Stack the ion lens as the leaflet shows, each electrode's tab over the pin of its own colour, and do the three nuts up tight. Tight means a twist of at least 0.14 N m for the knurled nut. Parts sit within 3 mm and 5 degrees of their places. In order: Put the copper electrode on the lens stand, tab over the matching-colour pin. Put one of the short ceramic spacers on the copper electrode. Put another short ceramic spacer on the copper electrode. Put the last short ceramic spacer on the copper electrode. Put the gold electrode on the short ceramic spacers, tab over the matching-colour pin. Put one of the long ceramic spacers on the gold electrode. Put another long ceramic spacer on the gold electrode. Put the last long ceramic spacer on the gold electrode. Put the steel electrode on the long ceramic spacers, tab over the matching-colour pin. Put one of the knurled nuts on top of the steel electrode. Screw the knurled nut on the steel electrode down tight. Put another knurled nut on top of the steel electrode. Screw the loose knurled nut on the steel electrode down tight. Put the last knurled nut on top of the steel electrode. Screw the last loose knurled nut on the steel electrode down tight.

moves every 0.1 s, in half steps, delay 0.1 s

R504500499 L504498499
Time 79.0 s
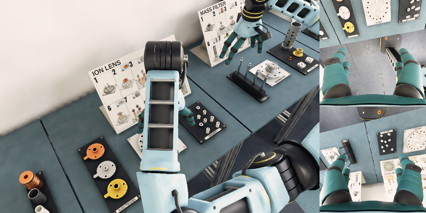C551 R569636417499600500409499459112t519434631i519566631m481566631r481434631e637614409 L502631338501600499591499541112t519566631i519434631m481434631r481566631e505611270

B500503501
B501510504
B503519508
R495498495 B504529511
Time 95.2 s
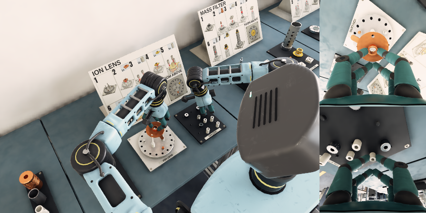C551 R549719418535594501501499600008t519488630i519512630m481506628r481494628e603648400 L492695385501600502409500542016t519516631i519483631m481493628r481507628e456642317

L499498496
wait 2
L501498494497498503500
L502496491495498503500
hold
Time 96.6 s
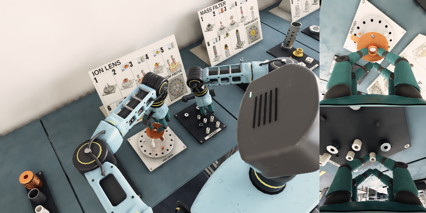C551 R549719418535594501501499600008t519488630i519512630m481506628r481494628e603648400 L492696384499600500409499541016t519516631i519484631m481493628r481507628e456642318

L499508496
hold
hold
Rt500509497i500485493
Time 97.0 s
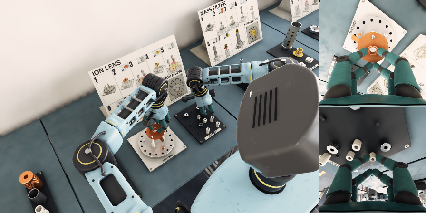C551 R549719418535594501501499600008t519488630i519512630m481506628r481494628e603648400 L492697384499600500409499541016t518516631i519484631m481493628r481507628e456643318

hold
hold
L499510496
L499522496t500493497m500502499r500498499
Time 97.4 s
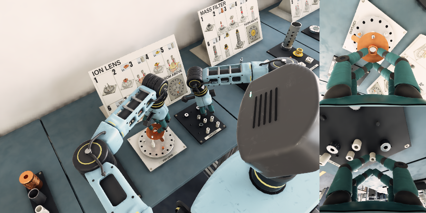C551 R549719418535594501501499600008t519488631i519512630m481506628r481494628e603648400 L492697384499600500409499541016t518516631i519484631m481493628r481507628e456643318

L501536498
L501544498
L501546498t500491498i500515494m500504499r500496499
L501542496t500490497i500517493m500505498r500495498
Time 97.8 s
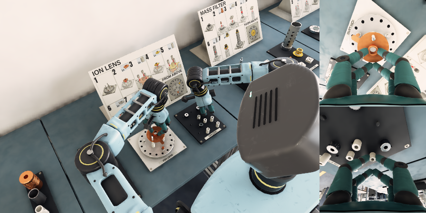C551 R549719418535594501501499600008t519488631i519512630m481506628r481494628e603648400 L492703384499600500409499541016t518516631i519484631m481493628r481507628e457645318

L499532496
L499522496i500516493
Lt500491497i500514494m500503498r500497498
Lt500492497i500513494m500502499r500498499
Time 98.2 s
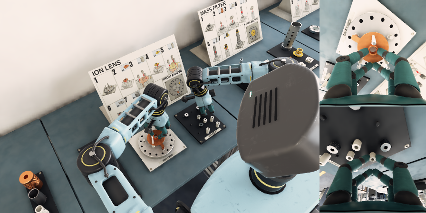C551 R549719418535594501501499600008t519488631i519512630m481506628r481494628e603648400 L492709384499600500409499541016t518516631i519484631m481494628r481506628e457648318

Li500512495m500501499r500499499
hold
Li500513495m500502499r500498499
Lt500491497i500514494m500504498r500497498
Lt500496498i500507497m500502499r500498499
Lt500501500i500499500m500499500r500500501
Lt500502500i500498500m500497500r500503500
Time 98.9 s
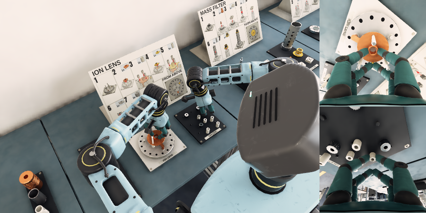C551 R549719418535594501501499600008t519488631i519512630m481506628r481494628e603648400 L492709384499600500409499541016t518517631i519484631m481493627r481507627e458648318

Lt500504500i500496500m500495500r500505500
Lt500507500i500493500m500489502r500511501
Lt500507500i500493500m500488503r500512503
Lt500504500i500496500m500489503r500511503
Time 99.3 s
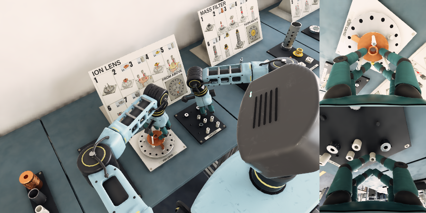C551 R549719418535594501501499600008t519488631i519512630m481506628r481494628e603648400 L492709384499600500409499541024t518521631i519480631m481489628r481511628e457648317

Lt500501500m500492502r500508502
R500488498 L499488496t500499500r500505501
R499468496 L499470496
R489446488 L496442493500498502500
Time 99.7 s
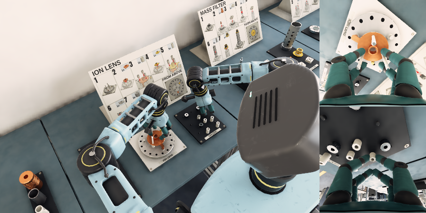C551 R549718418535594501501499600008t519488631i519512630m481506628r481494628e603648400 L492709384499600500409499541032t518525631i519476631m481478631r481522631e457648317

R471428474 L490414484
R443420454 L469412458500492500500m500499500
R417424432e434472506 L440434424500482498500
R397428416e408454504 L414468393500472498500
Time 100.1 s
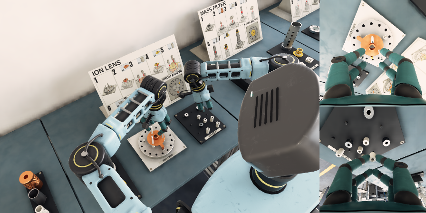C551 R546709415534594501501499600008t519488631i519512630m481506628r481494628e602645401 L491697382498600500408498540032t518524631i519476631m481477631r481523631e454643316

R387432408e392444498 L400498376500462498500
R385434407500500500500e386436489 L395518367500456498500
R386436404 L397528365500452498500
R391442407e383440467 L400532368500452498500
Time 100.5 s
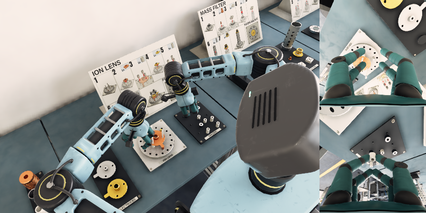C551 R525696400535594501500498600008t519488631i519512630m481506628r481494628e586637401 L474695362499600501402499519032t518524631i519476631m481476631r481523631e440642297

R396456410e389454459 L405534373498456500500
R404474419e398472455 L416538385498464500500
R417492430e411496456 L429542404498472500500
R438508447e433504463 L450546430498480500500
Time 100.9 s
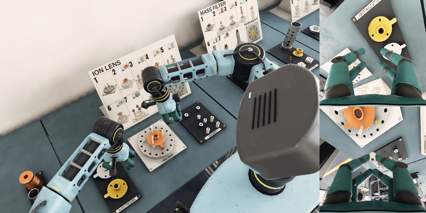C551 R508689386535594501500498600008t519488631i519512630m481506628r481494628e567629395 L458701342500600502400500495032t518524631i519476631m481476631r481523631e432643273

R463522466e455512474 L471546456
R481524482e476514485 L488538476
L498524490
hold
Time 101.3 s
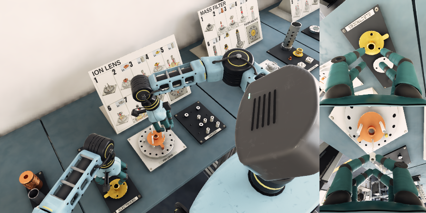C551 R501692380535594501501499600008t519488631i519512630m481506628r481494628e559630390 L453708335500600501401500489032t518524631i519476631m481476631r481523631e432644262

hold
hold
hold
hold
hold
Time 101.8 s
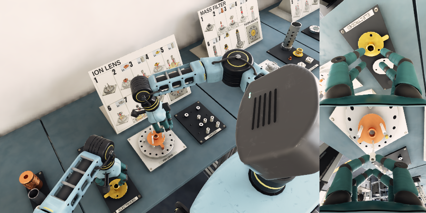C551 R501693380535594501501499600008t519488631i519512630m481506628r481494628e558630390 L453709334499600501401499489032t518524631i519476631m481476631r481523631e432645262

L504498501
R504500501 L507498502
hold
hold
hold
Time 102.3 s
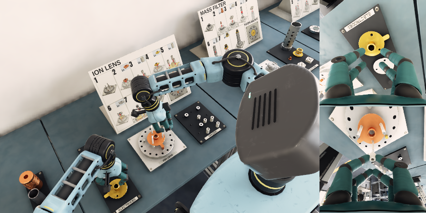C551 R501693380535594501501499600008t519488631i519512630m481506628r481494628e558631390 L453709335499600501401499489032t518524631i519476631m481476631r481523631e432645262

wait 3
R502502500
R502504500
R504506499
R504508499
R504508499
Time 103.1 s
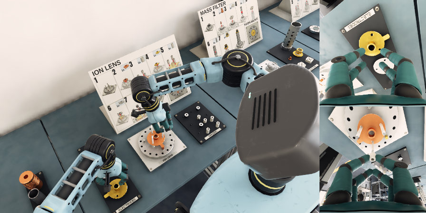C551 R501693380535594501501499600008t519488631i519512630m481506628r481494628e558631390 L453709335499600501401499489032t518524631i519476631m481476631r481523631e432645262

R502508500
R502508500
R504510499
R504512499
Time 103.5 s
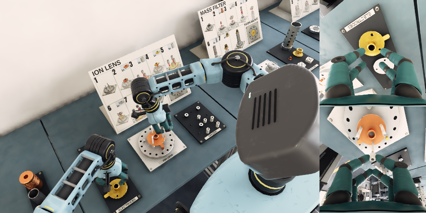C551 R501695380535594501501499600008t519488631i519512630m481506628r481494628e558632390 L453709335499600501401499489032t518524631i519476631m481476631r481523631e432645262

R504512499
hold
R504504499 L502498500
hold
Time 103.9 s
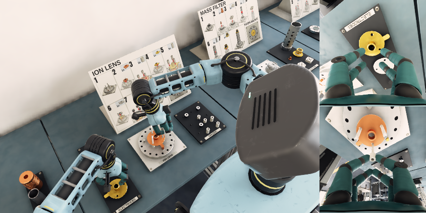C551 R501697380535594501501499600008t519488631i519512630m481506628r481494628e558632390 L453709335499600501401499489032t518524631i519476631m481476631r481523631e432645262

hold
hold
R502510500
R502520500
R502534500
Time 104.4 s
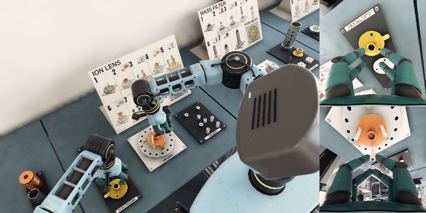C551 R501697380535594501501499600008t519488631i519512630m481506628r481494628e558633390 L453709335499600501401499489032t518524631i519476631m481476631r481523631e432645262

R502542500
R502542500
R502538500
R504530499
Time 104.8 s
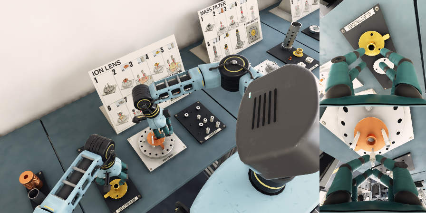C551 R501703380535594501501499600008t519488631i519512630m481506628r481494628e557636390 L453709335499600501401499489032t518524631i519476631m481476631r481523631e432645262

R504520499
hold
R504504499
hold
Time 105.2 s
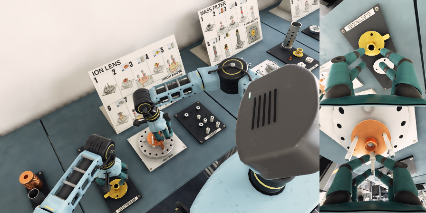C551 R501708380535594501501499600008t519488631i519512630m481506628r481494628e557638389 L453709335499600501401499489032t518524631i519476631m481476631r481523631e432645262

hold
Rt500505498i500492497m500496498r500504498
Rt500499500i500499500m500501500r500501500
Rt500498500i500502500m500502500r500498500
Rt500496500i500504500m500504500r500496500
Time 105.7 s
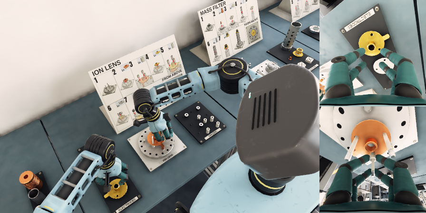C551 R501708380534594501501499600009t519487631i519513631m481507628r481493628e557638389 L453709335499600501401499489032t518524631i519476631m481476631r481523631e432645262

Rt500494500i500507500m500507501r500492501
Rt500493500i500508500m500509502r500491502
Rt500493500i500508500m500509502r500491502
Rt500494501i500506501r500493502
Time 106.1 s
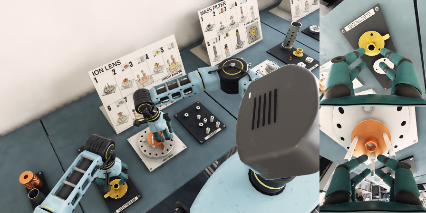C551 R501708380535594501501499600021t519481631i519519630m481514629r481486629e557638389 L453709335499600501401499489032t518524631i519476631m481476631r481523631e432645262

R502488500i500505500m500504501
R502468500i500500501
R509440502500502500500t500501500i500498500m500502501
R519412510500506500500t500503499i500497500
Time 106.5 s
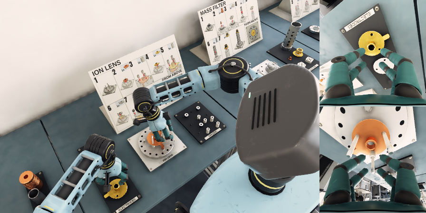C551 R501706380535594501501499600030t519477631i519523631m481518630r481481631e557637390 L453709335499600501401499489032t518524631i519476631m481476631r481523631e432645262

R544410528499528496500t500503500
R574434550498560492500t500502500
R594468565497590486500i500499500
R600496570494610485500
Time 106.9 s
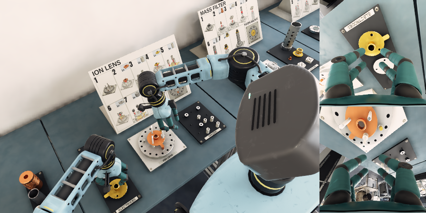C551 R506693384535594496514499599025t519479631i519521631m481520631r481481631e564631394 L453709335499600501401500489032t518524631i519476631m481476631r481523631e432645262

R595518567490618484500
R587532563488622486500
R585542562486620487500e606526521
R586546563487620489500
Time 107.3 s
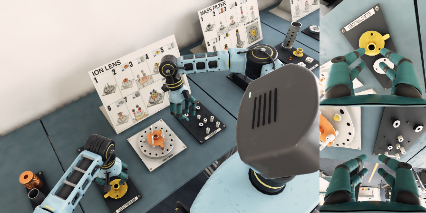C551 R521695395531590470570500571024t519480631i519520631m481520631r481481631e580634400 L453709335499600501401499489032t518524631i519476631m481476631r481523631e432645262

R582552564486608493500
R574556560488592495500
R557558546491564498500
R536554528496538499500
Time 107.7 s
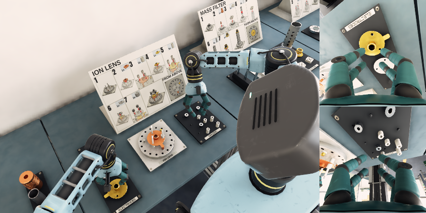C551 R535704406507585448599499511024t519480631i519520631m481520631r481481631e598638402 L454709335499600501401499489032t518524631i519476631m481476631r481523631e432645262

R520544514
hold
hold
hold
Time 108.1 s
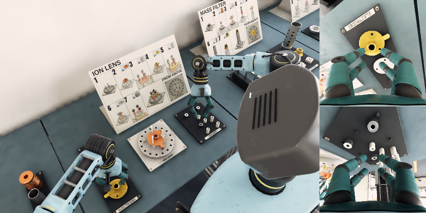C551 R538711409501584446600499500024t519480631i519520631m481520631r481481631e603642401 L453709335499600501401499489032t518524631i519476631m481476631r481523631e432645262

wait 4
R500498498
R499498496
hold
hold
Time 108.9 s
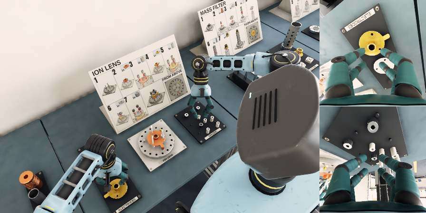C551 R538711409501585447600499500024t519480631i519520631m481520631r481481631e603642401 L453709335499600501401499489032t518524631i519476631m481476631r481523631e432645262

hold
R500516500
R500532500
R500540500
R500534500
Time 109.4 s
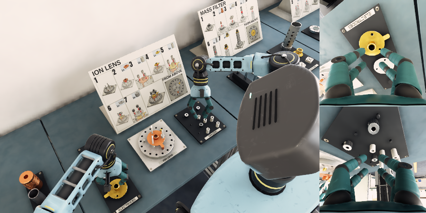C551 R538713409501585447600499500024t519480631i519520631m481520631r481481631e602643401 L453709335499600501401499489032t518524631i519476631m481476631r481523631e432645262

R500522500
hold
hold
hold
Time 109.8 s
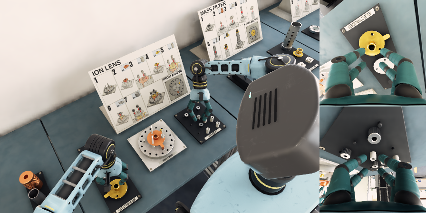C551 R538718409501584447600499500024t519480631i519520631m481520631r481481631e601645401 L453709335499600501401499489032t518524631i519476631m481476631r481523631e432645262

hold
R502500500t500505500i500495500m500495500r500504500
R504500499
Rt500505500m500495500r500504500
Rt500505500i500495500m500495500r500504500
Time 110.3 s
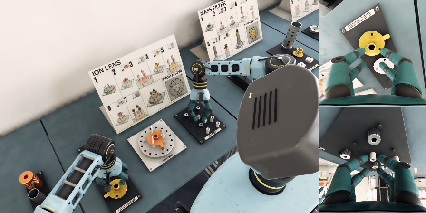C551 R538718410501585447600499500016t519484631i519516631m481516631r481484631e601645401 L453709335499600501401499489032t518524631i519476631m481476631r481523631e432645262

R502498500t500505500i500495500m500495500r500504500
Ri500495500r500504500
Rt500502499i500497499m500497499r500503499
Rt500506497i500490496m500492496r500508497
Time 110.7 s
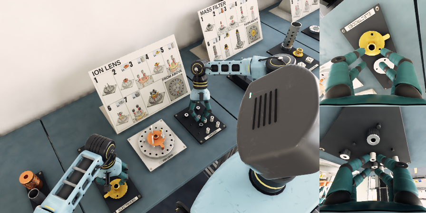C551 R538718410501585447600499500011t519487632i519514632m481512631r481487631e601645401 L453709335499600501401499489032t518524631i519476631m481476631r481523631e432645262

Rt500510495i500485492m500487493r500512494
Ri500485493r500512495
R501488498
R501468496r500508496
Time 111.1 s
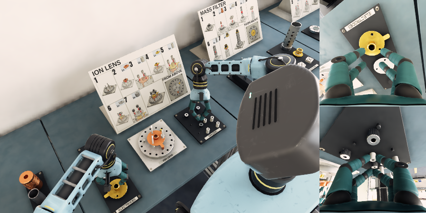C551 R538718410501585447600499500008t519489630i519512630m481505628r481493628e601645401 L453709335499600501401499489032t518524631i519476631m481476631r481523631e432645262

R488446486500502500500
R469426473500504500500
R441420453500510500500
R415424432500516500500e470472503
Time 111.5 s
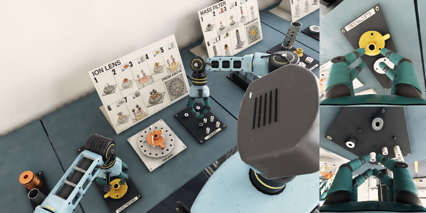C551 R535709407500585447600499498008t519489630i519512630m481505628r481494628e602642401 L453709335499600501401499489032t518524631i519476631m481476631r481523631e432645262

R396432418500522500500e453474503
R384436411498526500500e441476502
R378438406498530500500e434480500
R378438404498530500500e429476497
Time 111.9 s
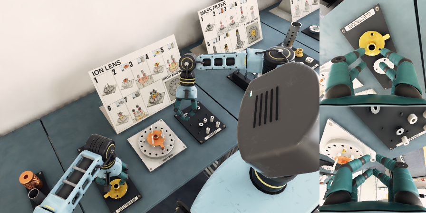C551 R518698395494585448599498486008t519489630i519512630m481505628r481494628e596638402 L453709335499600501401499489032t518524631i519476631m481476631r481523631e432644262

R378444406498528500500
R384456411499526502500
R396472418499522502500
R411490429500516502500
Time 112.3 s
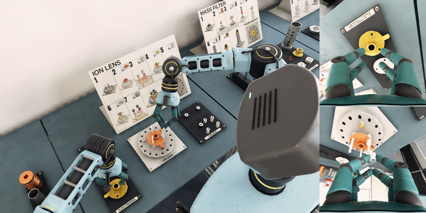C551 R498690380487585449596498471008t519489630i519512630m481505628r481494628e584634401 L453709335499600501401499489032t518524631i519476631m481476631r481523631e432645262

R433508446500510502500
R456520463
R476524479
R491516490
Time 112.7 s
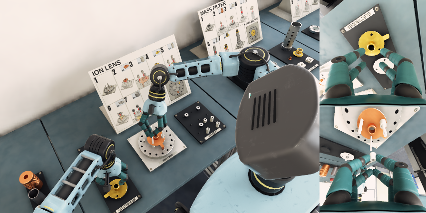C551 R487691372484585450594498466008t519489630i519512630m481505628r481494628e574634398 L453709335499600501401499489032t518524631i519476631m481476631r481523631e432645262

hold
hold
hold
hold
hold
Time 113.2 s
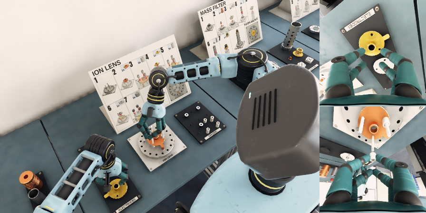C551 R486692371483585450594499466008t519489630i519512630m481505628r481494628e572635398 L453709335499600501401499489032t518524631i519476631m481476631r481523631e432645262

hold
R504500501
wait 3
R504498501
hold
R504500501
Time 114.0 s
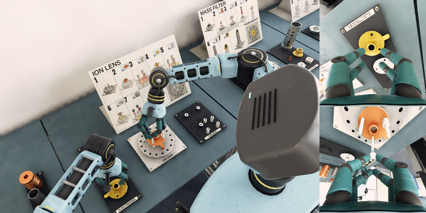C551 R486692371483585450594499466008t519489630i519512630m481505628r481494628e573635398 L453709335499600501401499489032t518524631i519476631m481476631r481523631e432645262

R502502501
R502504500
R502506500
R504506499
